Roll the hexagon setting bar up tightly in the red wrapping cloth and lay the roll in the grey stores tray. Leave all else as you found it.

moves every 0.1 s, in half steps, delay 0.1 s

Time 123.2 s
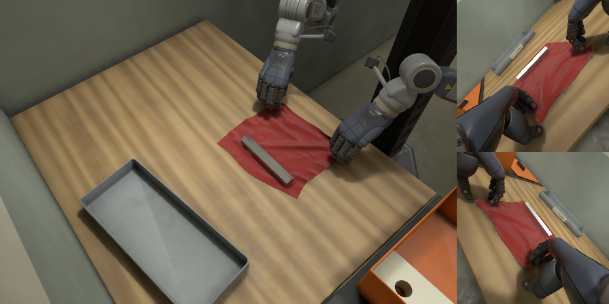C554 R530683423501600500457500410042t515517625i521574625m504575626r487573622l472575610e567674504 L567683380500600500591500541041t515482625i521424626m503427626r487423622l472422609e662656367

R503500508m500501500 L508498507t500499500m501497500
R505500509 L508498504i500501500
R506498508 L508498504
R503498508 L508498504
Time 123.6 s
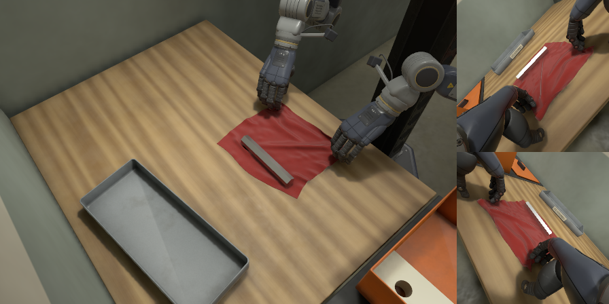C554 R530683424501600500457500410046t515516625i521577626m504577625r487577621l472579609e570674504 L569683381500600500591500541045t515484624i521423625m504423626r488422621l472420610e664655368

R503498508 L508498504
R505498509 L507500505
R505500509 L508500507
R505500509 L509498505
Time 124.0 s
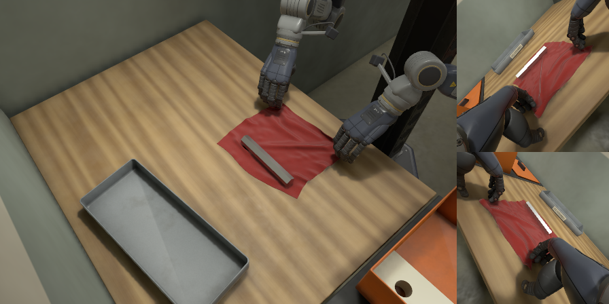C554 R531682426501600500457500410046t515516625i521577626m504577625r487577621l472579609e573675504 L570683382500600500591500541045t515483624i521423625m504423626r488422621l472420610e665655368

R505498509 L508498504
R503498508 L507498505
R502500506 L505498503
hold
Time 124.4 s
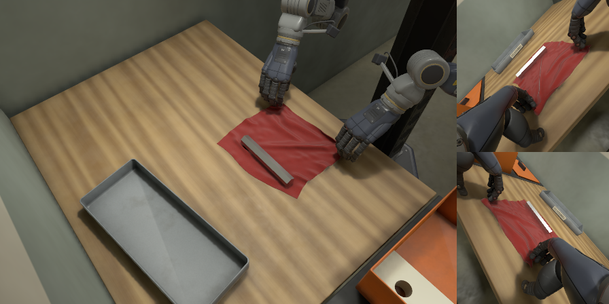C554 R532682427501600500457500410046t515516625i521577626m504577625r487577621l472579609e576675504 L572683383500600500591500541045t515483624i521423625m504423626r488422621l472420610e666655368

hold
hold
R501502502 L497502502
R501506502 L491506507
R501510502 L489508509
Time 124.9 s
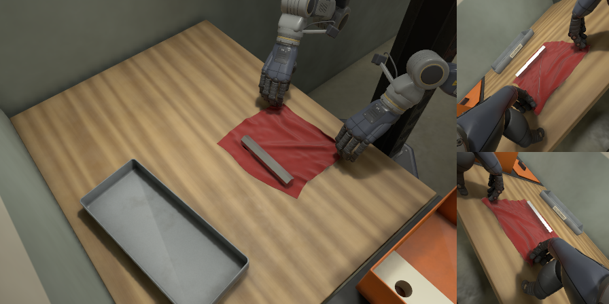C554 R532683427501600500457500410046t515516625i521577626m504577625r487577621l472579609e577675503 L571683383500600500591500541045t515483624i521423625m504423626r488422621l472420610e666655368

R501514502 L492510509
R501512502 L497508505
R502504503498502501500 L501506504
R504500505 L506504508
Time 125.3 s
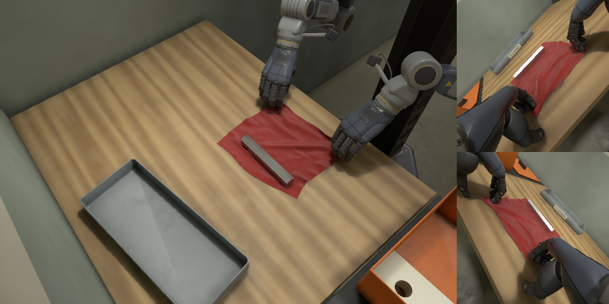C554 R532685427500600500457500410045t515516625i521577626m504577625r487577621l472579609e581675503 L569685384500600499591501541045t515483624i521424625m504424625r488422621l472420610e664656369

R505502506 L513504510
R507502509 L517504512
R510502513 L521502514
R511502514i500499500 L522502515
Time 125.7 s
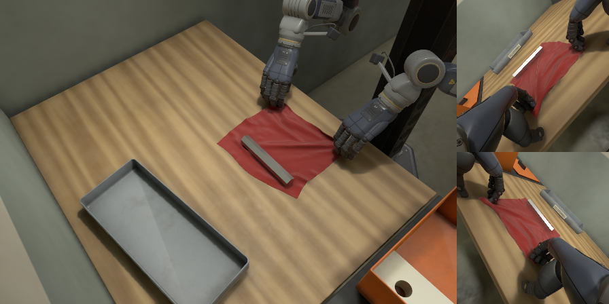C554 R533685428500600499456499410045t515517625i521577626m504577625r487577621l472579609e585675502 L572685386499600499591501541044t515482624i521423625m504423625r488422621l472420610e666656369

R512502516 L522502515t500501500
R510502513 L521504514
R506504511 L517504512
R505504509i500499499m500501500 L513504510m500505499
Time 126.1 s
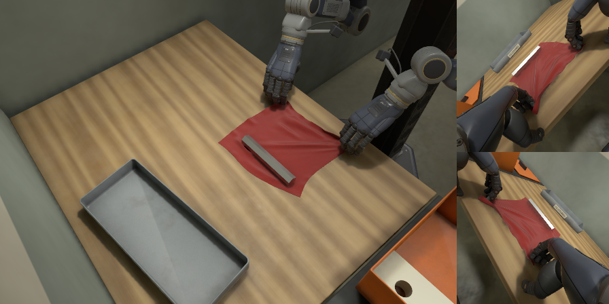C554 R535685431500600499456499410044t515518625i521577626m504577625r487577621l472579609e591674500 L576685388499600499591501541047t515483624i521423625m504420626r488422621l472420610e670655370

hold
Lm499506499
Rt500497499 L504502502
Rt500496500 Lm500505500
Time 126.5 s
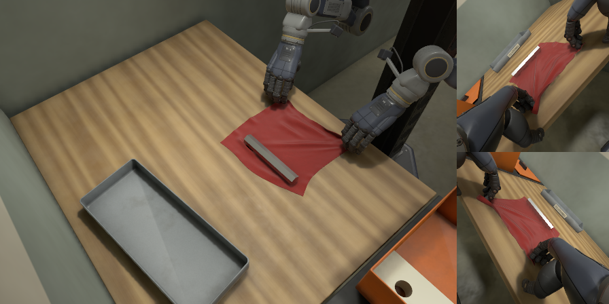C554 R535685431500600499456499410043t515519624i521577625m504578625r487577621l472579609e593674499 L577685389499600499591501541045t515483624i521423625m504422625r488422621l472420610e671654370

R501492502t500490500i500506501m500505501r500505500l500505500 L503492500t500505500i500495500m500497500r500495500l501495500
R501472502t501491500i500507501m500506501 L501472502i500494500m500495500
R497458492500498500500t500496500m500504500 L490456497500502500500i500495500m500494500
R490456480t500501500i500501500 L474454490500504500500i500499500m500496500
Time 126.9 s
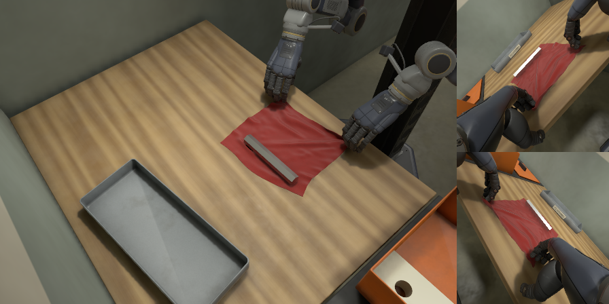C554 R535681431500600500456500410058t515510624i521582626m504582626r487581621l472584609e589675500 L577681389500600500591500541052t515487624i521418625m503421625r488418621l473416610e670655370

R478466462500496500500 L453466479500508497500
R466482438500494500500m500499500 L432484465500514497500
R457492422500494500500i500499500 L417494456500516500500e435480459
R454494416500492500500 L413496454498516501500e435470457
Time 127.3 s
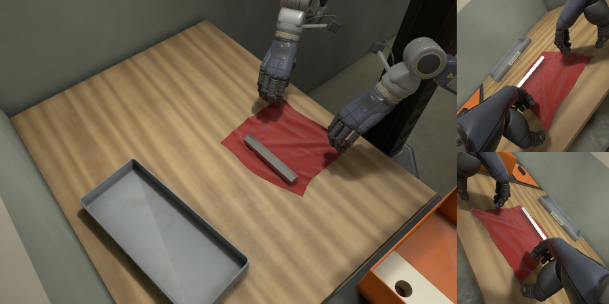C554 R527675418500600501460501408055t515512624i521582626m504582625r487582621l472584609e551669502 L562675381502600500595498532055t515488624i521418626m504418625r488418621l473415609e653655363

R456494415500492500500 L413496454500516503500e436468461
R456494415497494500500 L413494454500514503500e437466465
R456496418497494500500 L414494456500514503500e437464471
R455498421498494501500 L415496457501514502500e439462477
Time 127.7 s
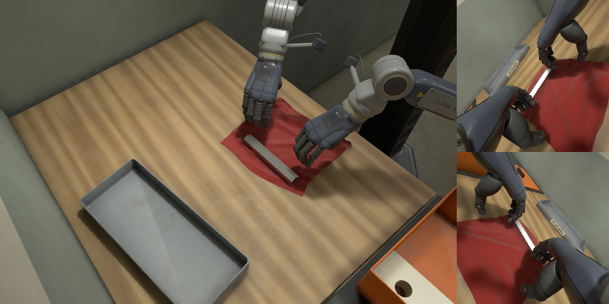C554 R519674401501600501465501406055t515512624i521582626m504582625r487582621l472584609e537662494 L544674373502600500597498522055t515488624i521418626m504418625r488418621l473415609e642649357

R464506434498494501500 L429504462498512501500
R475520456 L449518471498510501500
R487530477498498501500 L474528483
R494534492 L492534493
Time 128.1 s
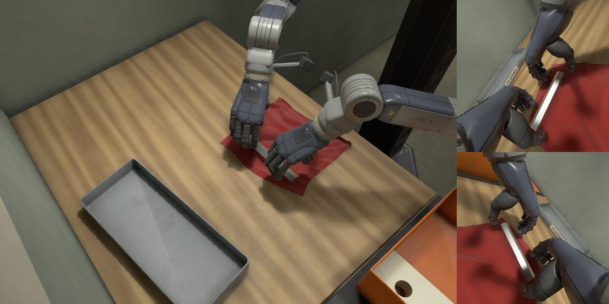C554 R511677388501600502468502405055t515512624i521582626m504582625r487582621l472584609e530654484 L530677365502600501599498513055t515488624i521418626m504418625r488418621l473415609e630643354

R500526500 L500528500
R502512503
hold
R500500503
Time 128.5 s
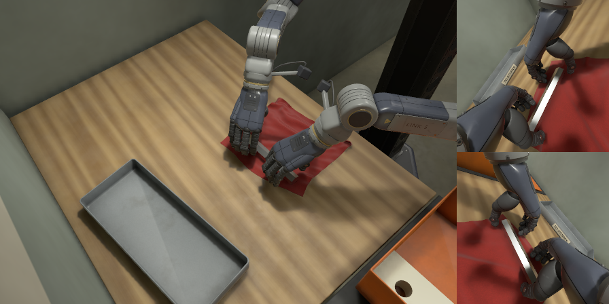C554 R511681387500600501468501405055t515512624i521582626m504582625r487582621l472584609e532655484 L529681365502600500599498513055t515488624i521418626m504418625r488418621l473415609e631645355

hold
R501502502t500509500i500492500m500491500r500492500l500492500 L501502502t500491500i500508500m500508500r500508500l500507500
R501508502498498501500t500512500i500488500m500488500r500488500l500489500 L503508500500500503500t500487500i500512500m500512500r500512500l500511500
R500512500t500512500i500488500m500488500r500488500l500489500 L502512499t500488500i500512500m500512500r500512500l500510500
R500512500497500500500t500510500i500486500m500488500r500488500l500489500 L502510499498500501500t500489500i500513500m500512500r500512500l500510500
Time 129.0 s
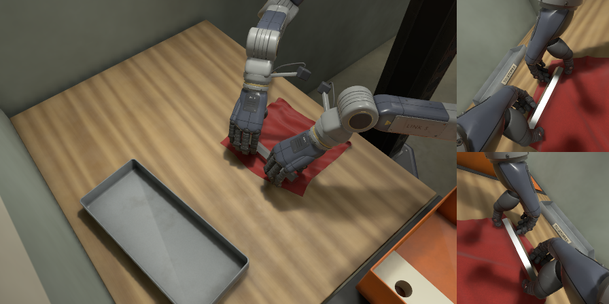C554 R511682387500600501469500405038t515520624i521574626m504572625r487573622l472575609e532656484 L529683365500600500599500514037t515479624i521426626m504427625r488426622l473424610e631646356

R501510502t500509500i500501500m500490500r500489500l501489500 L501508502498500501500t500490500i500499500m500511500r500511500l500511500
Rt500497500m500494500r500495500l501494500 Lt500495499i500504499m501499500r500504500l500505500
Rt500505499i500491498m500499499r500495500l500494500 Lt500495498
Rt501518495i500481497m500496498r500496500l500496500 L500506500t500496498i500507499m500495500
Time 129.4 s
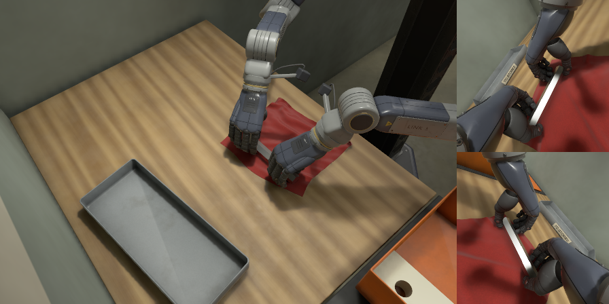C554 R511683387500600499469499405030t516523625i521573626m504563626r487562622l473565610e533656485 L530683364499600500599501514029t516475625i521428626m504435625r488437622l473434610e632646356

Rt502532489i499475493m500493496 Lt500490497i500511498m500503499r500503500l500504500
Rt502535487i499475492m500493497 L503504500t499487497
R501498502t501534487m501493497r500498500l500498500 Lt499486497i500511498m500504499
Rt500529488 L504502502t499485497m500502500
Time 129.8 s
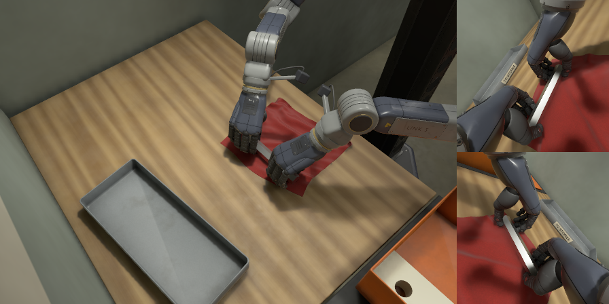C554 R510685387500600500468500405013t520534622i520566625m504559623r487558622l473561610e533657485 L529684364500600500599500514027t516475624i521430626m504435624r488438622l473436610e632647356

Ri500479493m500496499r500498500l500498500 L504500502i500512498m500502500
R501496504t499523490m500496499r500498500l500498500 Lt499486497
Lt499485496i500512497
R501496504 L503498500t499483495i500514496m500502499r500501500l500501500
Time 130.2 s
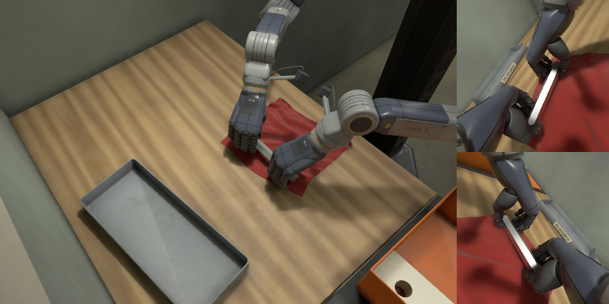C554 R510685387500600500468500405008t521537622i520564625m504556623r487556622l472558610e533657485 L530684364500600500599500514024t517472624i521430626m504436624r488439622l473437610e632647356

Rt498521491i500479494m500496499r500498500l500498500
Rt498519492i500480494 L502496499t499482495i500515497m500503499
R500490503t497518493i500481495m500497499 L502490499t499481494
R500480503t497516494m500498499r500499500l500499500 L501478502t499480494i500516496m500503499
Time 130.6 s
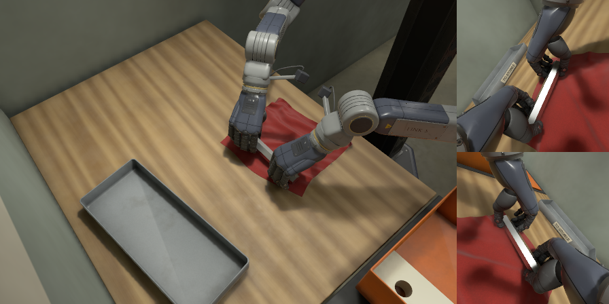C554 R510684387500600500468500405008t521536622i521564626m504555623r487554622l472556610e533657485 L530684364500600500599500514021t519470624i521431626m504437624r488440622l473438610e632647356

R504472505t496514496i500483496m500498500 L502468503t499480493i500517495m500504499r500501500
R505468506t496512497i500484496m500499500 L505464506t498479493i500518495m500504499l500501500e497484487
R511472511500496500500t495510497i500485496 L513470513e503488490
R520478522500494500500t495508498i500487497m500501500 L523478523500500500500t498478492i499518495m500503499e512500499
